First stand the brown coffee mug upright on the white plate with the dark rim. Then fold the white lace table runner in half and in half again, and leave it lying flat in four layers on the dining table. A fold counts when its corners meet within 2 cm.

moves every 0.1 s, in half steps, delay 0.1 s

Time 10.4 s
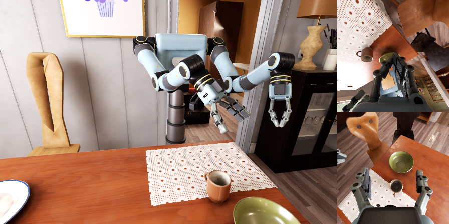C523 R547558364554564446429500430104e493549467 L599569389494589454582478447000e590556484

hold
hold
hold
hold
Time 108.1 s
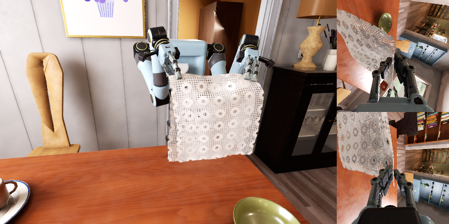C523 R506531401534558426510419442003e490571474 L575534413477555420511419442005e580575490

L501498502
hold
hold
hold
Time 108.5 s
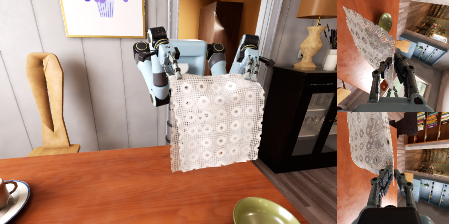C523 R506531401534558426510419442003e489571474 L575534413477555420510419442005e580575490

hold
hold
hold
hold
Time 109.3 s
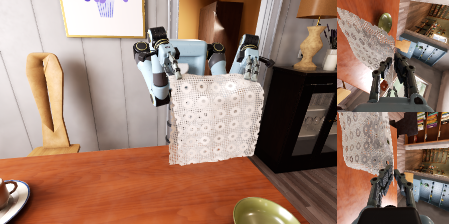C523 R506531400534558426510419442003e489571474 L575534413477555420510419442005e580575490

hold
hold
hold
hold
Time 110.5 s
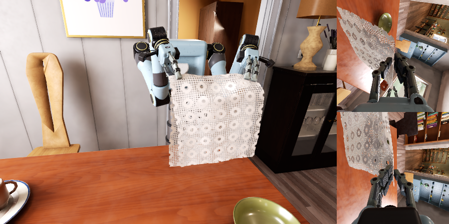C523 R506531400534558426510419442003e489571474 L575534413477555420510419442005e580575490

hold
hold
hold
hold
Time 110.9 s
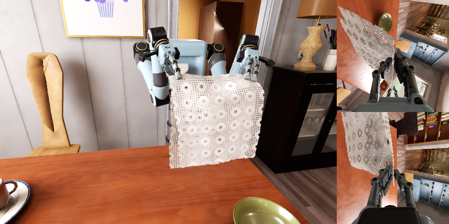C523 R506531400534558426510419442003e489571474 L575534413477555420510419442005e580575490

hold
hold
hold
hold
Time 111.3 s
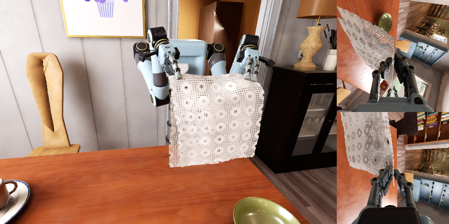C523 R506531400534558426510419442003e489571474 L575534413477555420510419442005e580575490

hold
R502498483 L502498483501498497500
R506498463503502501500 L506498463503496496500
R512498435506504503500 L510498436507494496500
R516498417505504506500 L513496417509490495500
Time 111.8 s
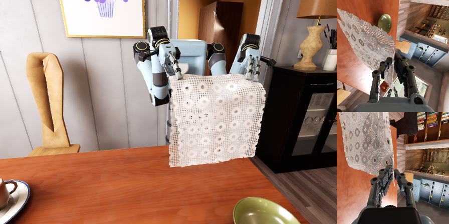C523 R507531397533559426510420441003e489570472 L576534409478556420510420441005e579573488

R511496404505504506500 L507494404508488494500
R498494404505504504500 L493494404507490492500
R475494421504504503500 L473494422505492493500
R464496444502504504500 L465494446502494495500
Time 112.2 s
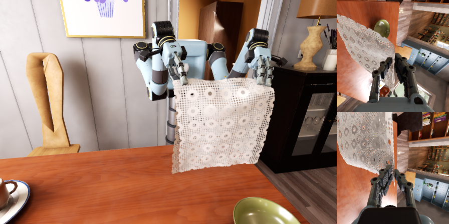C523 R508531378529564429512424436003e485559464 L577534390486563423511424436005e577562481

R502496478 L502496478
R556496505 L556496503500498500500
R609496523 L609498520
R616496523 L617498521
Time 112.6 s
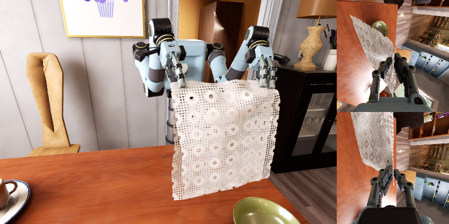C523 R509530371527565429511425435003e485554461 L577533383489564424511425435005e577557478

R527498509 L526500507
R418498486 L419498488
R351502474 L350496476
R364502476 L363496479
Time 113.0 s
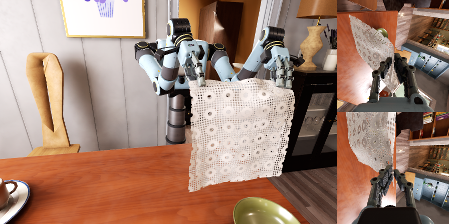C523 R516530372526565428512424436003e490554463 L585533384488564424512425435005e583557479

R474498498 L472498499
R583496518 L585498517498500501500
R645496528 L646500526
R631496527 L632500524
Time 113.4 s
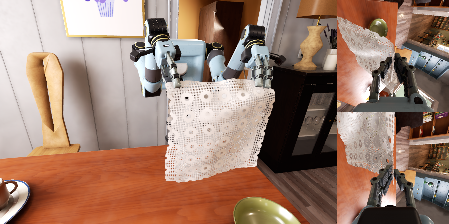C523 R503530370528565429511425435003e483555461 L571533382490564424511425435005e575557478

R524496508 L524498508
R417498487 L417498487
R373502476 L372498479
R398502481 L399498483
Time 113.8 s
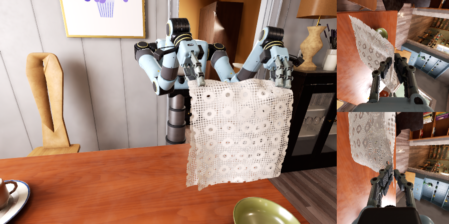C523 R520530373526565428512424435003e490554463 L588533385488564424512425435005e583558479

R487496500 L485498501
R557496513 L556496512
R578498516 L578498516
R554498513 L555500510
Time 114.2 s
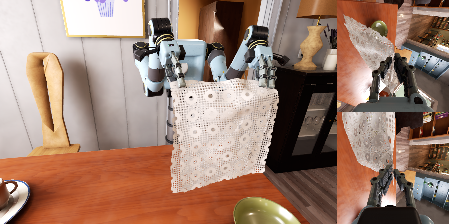C523 R509530371527565429512425435003e485554461 L577533383490564424511425435005e576557478

R504498503 L505500502
R471498497 L471498497
R471500497 L471498497
R488500499
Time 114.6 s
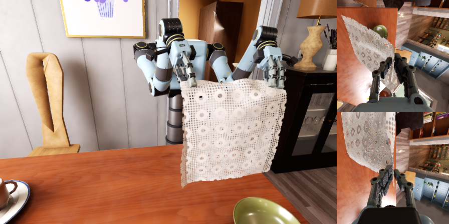C523 R513530372526565429511425435003e488554462 L581533384489564424511425435005e580557478

hold
L501498502
R498498501
L498498501
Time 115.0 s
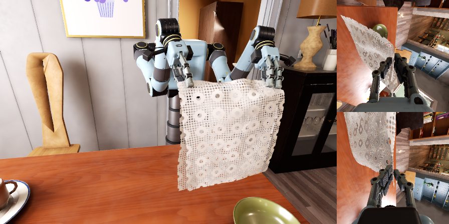C523 R512530371527565429512425435003e487554462 L580533384489564424511425435005e579557478

hold
hold
R501498502
R501496502 L502498504
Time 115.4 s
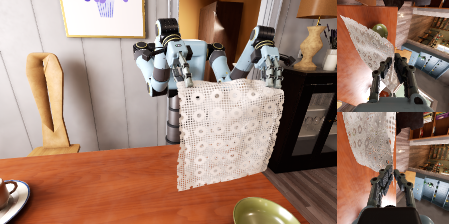C523 R511530371527565429511425435003e487554462 L580533383489564424511425435005e579557478

hold
hold
hold
hold
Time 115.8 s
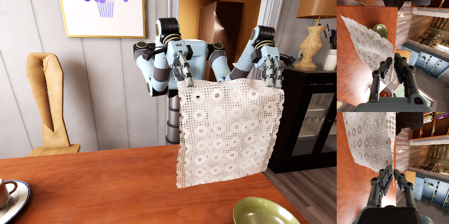C523 R511530371527565429511425435003e487554462 L580533384489564424511425435005e579557478

hold
hold
hold
hold
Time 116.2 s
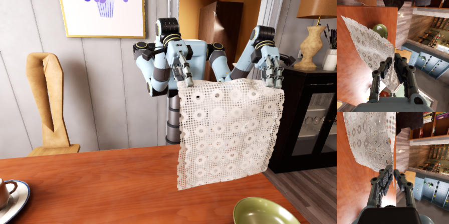C523 R511530371527565429511425435003e487554462 L580533384489564424511425435005e579557478

hold
hold
hold
hold
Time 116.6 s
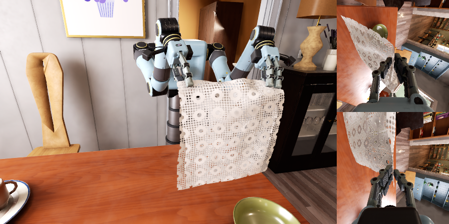C523 R511530371527565429511425435003e487554462 L580533384489564424511425435005e579557478

hold
hold
hold
R521498501499502503500 L521498498498506505500
R540496499499504503500 L543496496498512510500
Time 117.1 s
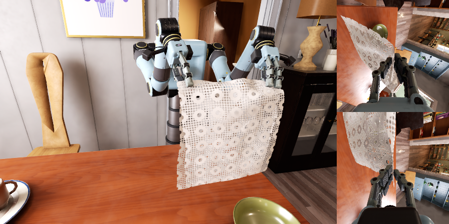C523 R511530371526565429511425435003e487554462 L580533384489564424511425435005e579557478

R560496498500504504500 L562496497497514513500
R547496496498506505500 L550496497497514513500
R477498490 L479496490
R400498480 L402496481499502503500
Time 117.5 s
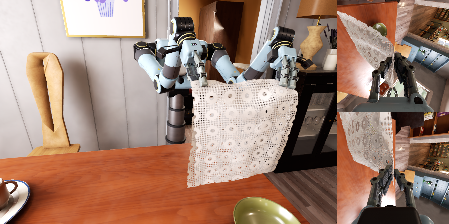C523 R521529370522565428512425435003e495551464 L590533382476562425511425435005e593556479

R348500473 L349496474
R361500475 L361498480
R471498497 L472498499
R589498519 L590498517
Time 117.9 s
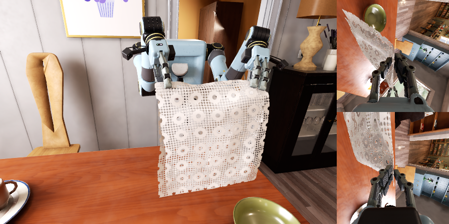C523 R494530365522565427511424436003e477553458 L563533378476562425511425435005e574554477

R658496531 L659500528499502503500
R642496530 L644500527
R527496509 L529496508
R407498485 L407496485
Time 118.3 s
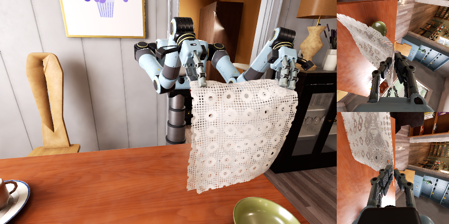C523 R522529370521565427512425435003e494551463 L591533382475561425512425435005e593556479

R343502471501498497500 L342498474
R360502473 L360498478
R474498498 L475498499
R592494520 L592498517
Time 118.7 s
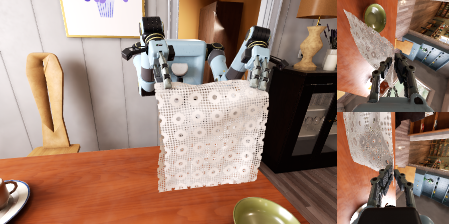C523 R494530365522565428511425435003e477553458 L564533378476562425511425435005e575554477

R655496530 L656500527
R640496527 L642500526
R524498508 L526498507
R408498487 L407496485
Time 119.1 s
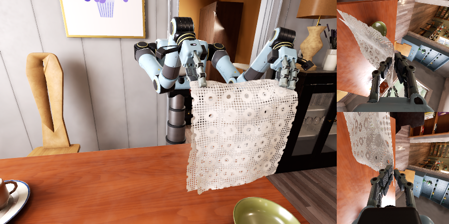C523 R520530369521566428512425435003e494551463 L590533382475561425512425435005e593556479

R343502471 L342496474
R358502474 L360496478
R474498498 L475498499
R592496520 L591498518
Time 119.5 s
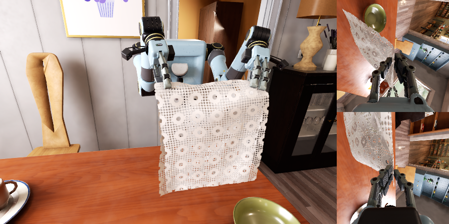C523 R494530366522565428511425435003e476553458 L564533378476562425511425435005e575554477

R652494529 L652500527
R634496528 L635500525
R522498507 L523498506
R417498487 L417496487
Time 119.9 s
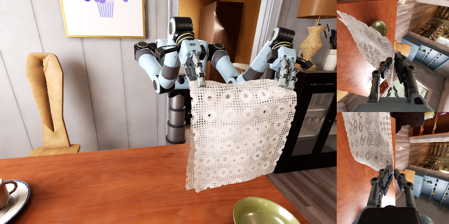C523 R521529370521566428512425435003e494551463 L590533382475561425512425435005e592556479

R378500478 L377498480
R406500483 L407498485
R487498500 L489498501
R549498513 L551498512
